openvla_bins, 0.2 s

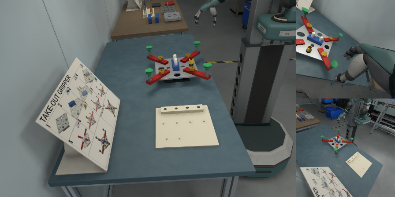R 323 -417 1175, 9 79 61, -94 -14 32, 70, tips 15 4 124, 24 89 126, 6 89 125. Base. Camera 642, -11 -80 -59

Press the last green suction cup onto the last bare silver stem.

130 124 124 128 128 128 187 128 128 128 128 128 128 128 128 128 128 128 128
